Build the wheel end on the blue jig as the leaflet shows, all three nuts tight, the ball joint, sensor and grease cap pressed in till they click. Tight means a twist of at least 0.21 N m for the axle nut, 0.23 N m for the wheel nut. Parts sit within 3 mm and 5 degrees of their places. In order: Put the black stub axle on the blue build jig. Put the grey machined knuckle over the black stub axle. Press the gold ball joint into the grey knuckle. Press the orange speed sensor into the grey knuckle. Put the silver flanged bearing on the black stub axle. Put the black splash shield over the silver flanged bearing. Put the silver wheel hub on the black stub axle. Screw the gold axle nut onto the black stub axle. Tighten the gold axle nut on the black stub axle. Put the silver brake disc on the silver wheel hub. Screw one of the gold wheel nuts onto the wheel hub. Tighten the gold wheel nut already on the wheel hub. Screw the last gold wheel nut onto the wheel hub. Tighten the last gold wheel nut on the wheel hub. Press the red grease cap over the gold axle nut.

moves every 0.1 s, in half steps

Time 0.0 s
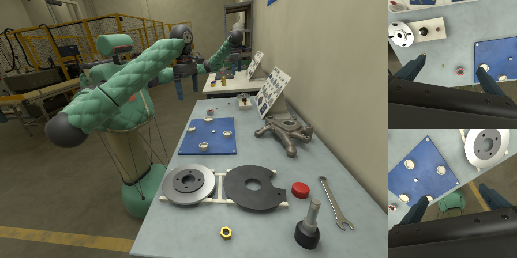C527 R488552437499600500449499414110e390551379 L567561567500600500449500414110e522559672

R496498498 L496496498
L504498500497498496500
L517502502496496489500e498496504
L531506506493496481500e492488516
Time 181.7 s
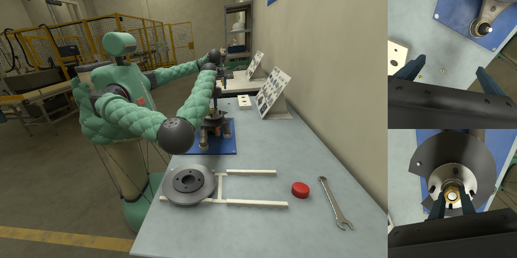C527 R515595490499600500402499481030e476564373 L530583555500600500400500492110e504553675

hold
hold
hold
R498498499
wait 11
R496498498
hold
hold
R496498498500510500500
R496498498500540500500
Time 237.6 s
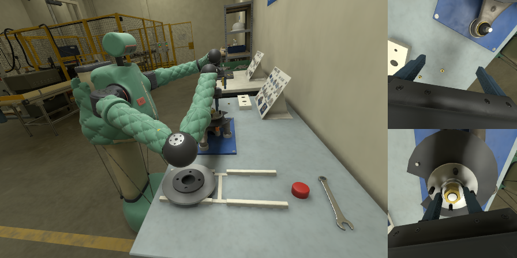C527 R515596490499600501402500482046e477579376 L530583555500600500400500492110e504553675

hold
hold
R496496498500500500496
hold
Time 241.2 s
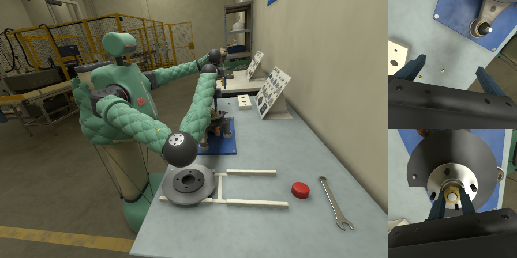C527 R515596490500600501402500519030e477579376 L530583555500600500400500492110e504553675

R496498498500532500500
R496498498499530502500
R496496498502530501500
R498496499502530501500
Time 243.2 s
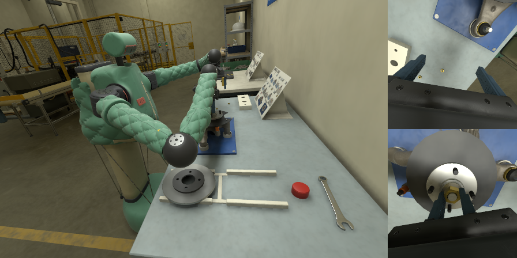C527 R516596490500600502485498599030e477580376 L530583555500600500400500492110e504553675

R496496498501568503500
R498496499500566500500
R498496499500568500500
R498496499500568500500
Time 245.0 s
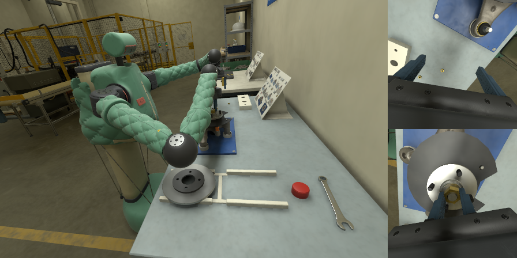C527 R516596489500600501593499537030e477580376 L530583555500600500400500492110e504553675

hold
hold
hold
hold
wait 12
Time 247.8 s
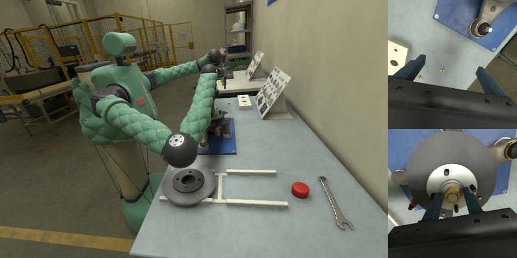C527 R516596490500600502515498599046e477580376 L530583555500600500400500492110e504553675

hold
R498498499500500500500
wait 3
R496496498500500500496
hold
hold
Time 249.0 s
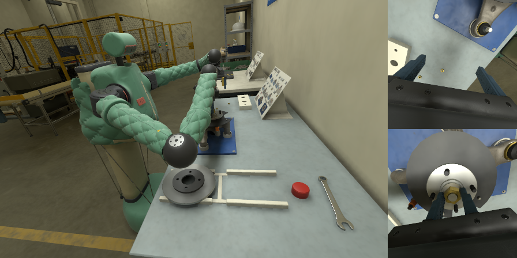C527 R515596490500600502515498599035e477580376 L530582555500600500400500492110e504553675

R498498499500500500496
hold
R498496499500500500496
hold
R496496498500500500496
hold
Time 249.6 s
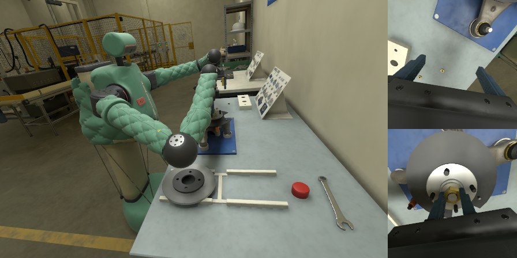C527 R516596490500600502514498599030e477580376 L530583555500600500400500492110e504553675

hold
hold
hold
hold
hold
hold
R498496499
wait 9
R498496499500502500500
R498496499500510500500
R496496498500520500500
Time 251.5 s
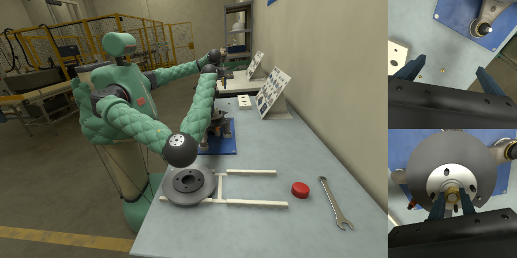C527 R516596490500600501516499599030e477580376 L530583555500600500400500492110e504553675

R496496498500524500500
R496496500500518500500
R496498498500494500506
hold
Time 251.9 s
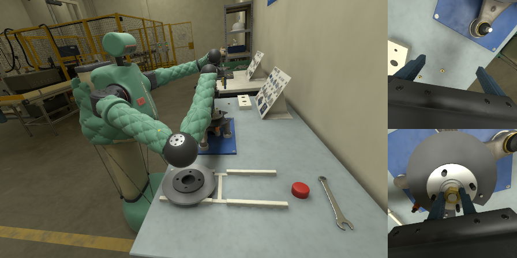C527 R516596490500600501523499597031e477580377 L530583555500600500400500492110e504553675

hold
hold
hold
R498498499500500500515
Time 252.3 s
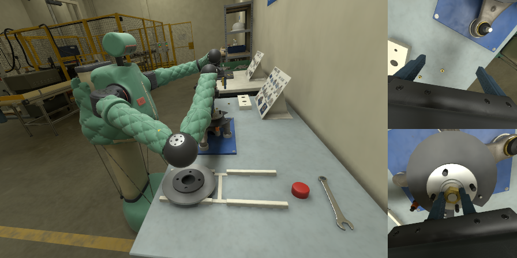C527 R516596490500600501521499598041e477580377 L530583555500600500400500492110e504553675

hold
hold
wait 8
R496480498e502472496
R498462499e503440490
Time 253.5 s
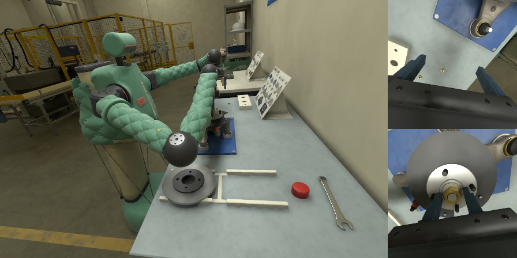C527 R516595490500600501521499598046e477577376 L530583555500600500400500492110e504553675

R498450499e503426490
R497452501e500430491
R498468499
hold
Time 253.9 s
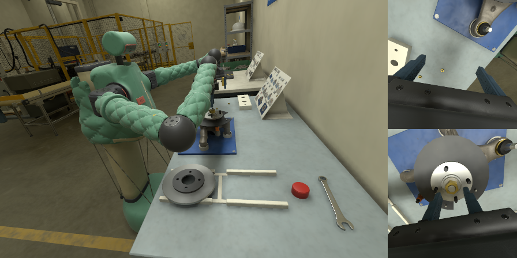C527 R516586490500600501521499598046e477562374 L530582555500600500400500492110e504552675

hold
hold
R492498479501492498514e481484480 L490496480500500500460
R485498457501484498500e459470456 L481496457498500499460
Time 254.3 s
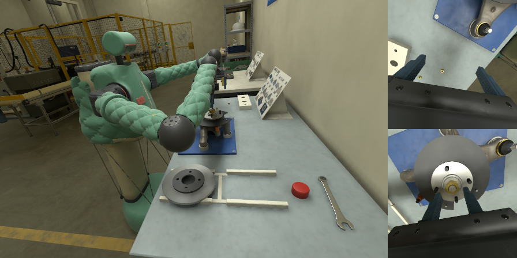C527 R515586489500600501519499598046e475561372 L529583553500600500400500492106e505552674

R479500437504476497500 L473496436498502499460
R477504427504470497500 L471496426496502500475
R479506423502470496500 L470496424
R479504423501470498500 L469496425496500500500
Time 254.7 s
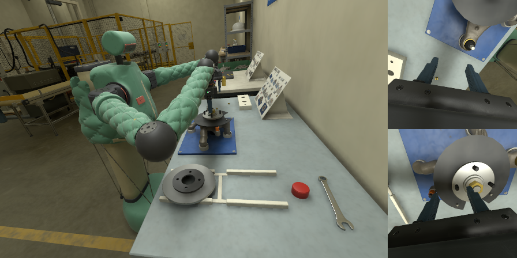C527 R511587474502600503498497600060e461561360 L524582538500600498400500493059e514552662

R480504426501470498500e430508451 L470498428
R478504425502468496500 L469498430496502498500
R478502425502468496500 L468498429496502500500e537500431
R478502421501470498500 L467498424496502500500
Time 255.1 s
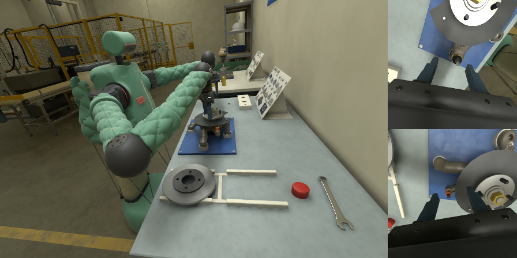C527 R507589457503600505474496597060e444562348 L517582523500600495400500494059e523551648

R478504425501470498500 L469500425
R478506425501468498500 L467500424496500500500
R477504427502468496500 L469496425496500500500e530500423
R478504430502470496500 L472494429496502500500
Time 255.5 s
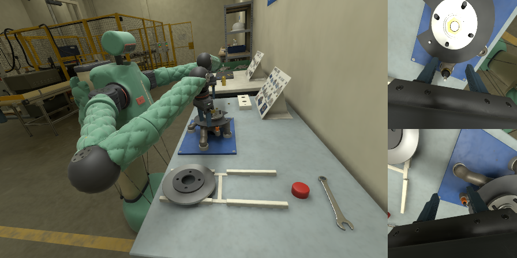C527 R503590440504600507452495588060e425563340 L511583506500600493400500494059e530550631

R476502429501470498500e422498474 L472494429496502500500
R476502429501470498500 L472496429496502500500
R478504430501470498500 L471500431496502500500
R477504431501470498500 L470500432494500499500
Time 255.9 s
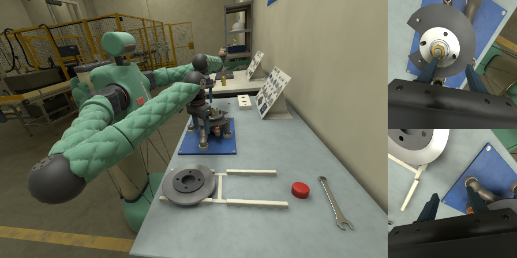C527 R498592425503600509434495575060e407563334 L505582490500600490400500496059e535550615

R476506429502468496500 L469498430e515498423
R476506429502468496500 L469496430496502500500
R476504426501470498500 L470496428
R478504425501470498500 L472502429496502500500
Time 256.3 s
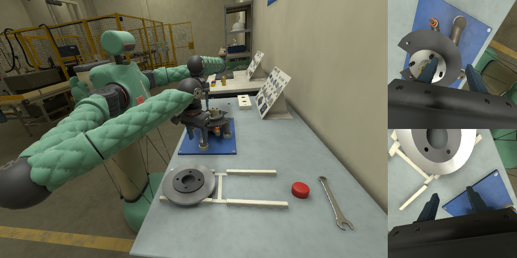C527 R493594408503599512418496557060e389560331 L499583473500599488400500497059e538549598

R483502425502470496500 L474500430
R479504428502470496500 L471502431496500500500
R478504430501470498500 L470510432
R479504428501468498500 L469518434496502498500e498510426
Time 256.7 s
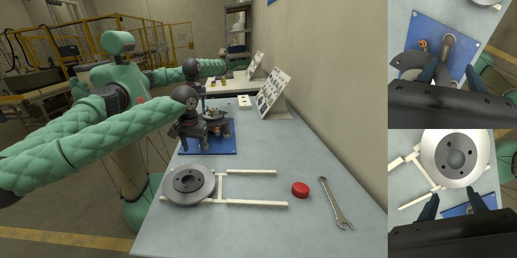C527 R489595391502599514407497536060e374558331 L493584458500599486400499497059e538549581

R480504426502468496500 L475526437
R478502425502470496500 L477532438498500499500
R477502427501470498500 L475538437
R478506430501470498500 L475540437
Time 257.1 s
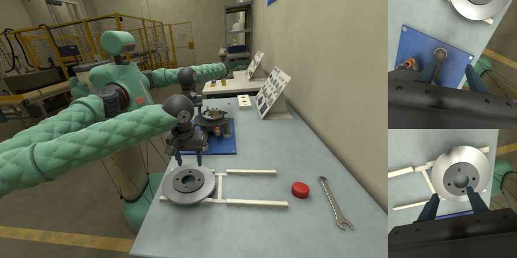C527 R484597375500599516401498513060e363556332 L488592443500599485400500498059e537552566

R482518436501472498500 L476540440
R484530446499478497500 L472540442e487522434
R487544454499488497500 L472540442
R490556460 L474540439
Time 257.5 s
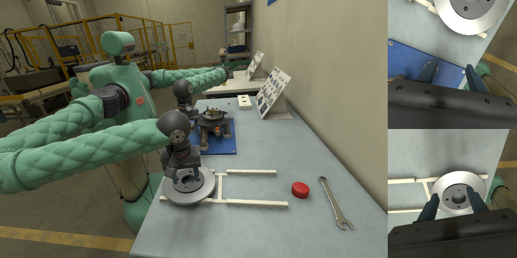C527 R481604362499599516400500497060e356555333 L482601429500599485400500497059e534557552

R491566472 L479542446
R492574479 L483546456
R493580488 L487556467
R496576498 L491564478
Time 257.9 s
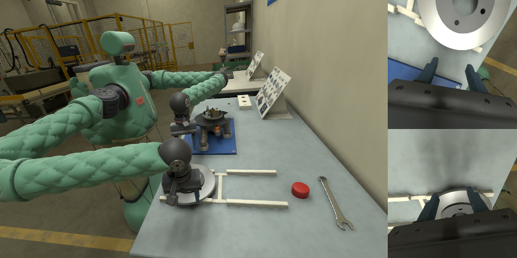C527 R480621356499599517400500497060e355555333 L479612419500599485400500498059e531563542

R497556501 L494568490e491540482
R499536502 L495570497
R499514502 L497554501
R498502504 L497534501
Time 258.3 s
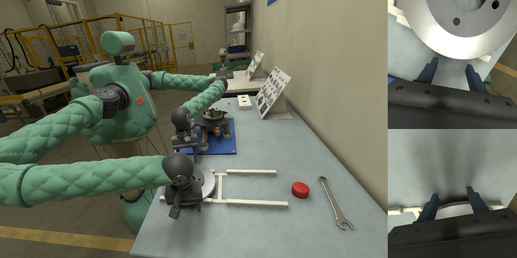C527 R480630356499599516400500497060e355556333 L478627417500599485400500498059e530570540

L499514502
hold
hold
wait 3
R500496504
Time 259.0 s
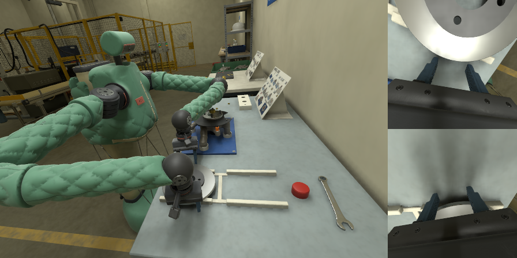C527 R480630356499599516400500497060e355556333 L478629417500599485400500497059e530572540

hold
R500496504
hold
hold
R500492504 L503500499
